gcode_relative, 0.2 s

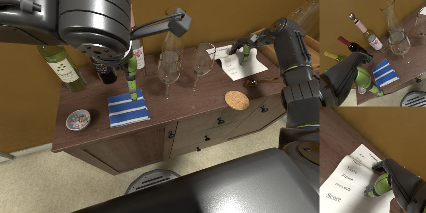R 566 -578 15, 1 -1 -100, 100 7 1, 77, tips 14 4 126, 21 93 128, 4 98 126, -12 98 121, -27 98 105. L 360 -16 210, 0 0 -100, -100 0 0, 96, tips 15 12 123, 21 -106 124, 4 -106 125, -13 -107 122, -28 -104 102. Camera 88 -20 473, 53 -15 -83, -28 -96 0

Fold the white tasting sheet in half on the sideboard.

T1 G91 G1 X-0.4 Y-0.4 Z-0.5 A0.0 B0.0 C0.0 S59.3
T1 M100 (thumb) -0.1 1.0 -0.3
T1 M100 (index) -0.1 -1.6 -0.6
T1 M100 (middle) 0.0 -0.9 0.0
T1 M100 (ring) 0.1 -1.3 0.0
